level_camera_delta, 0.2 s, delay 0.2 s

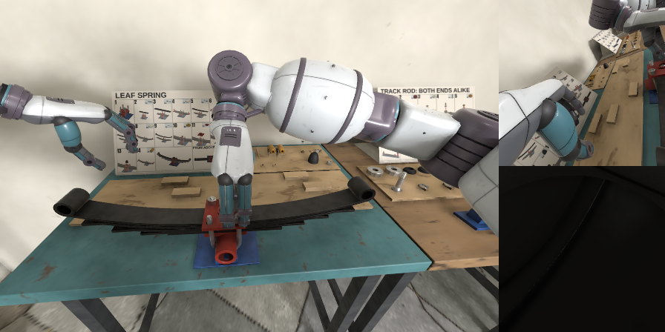R -23 265 273, -2 100 -8, -4 -8 -100, 19, tips 21 38 154, 34 77 155, 9 77 155. L -335 222 426, 18 97 18, -69 26 -68, 57, tips 21 -19 153, 30 -97 155, 6 -96 155. Base. Head -4 31. Camera 391, 0 52 86, 100 0 0

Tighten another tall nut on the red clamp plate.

R500505500501480497501t500501499i500500500m500499500 L500500500500500500499t500500500i500500500m500500500 B500500500
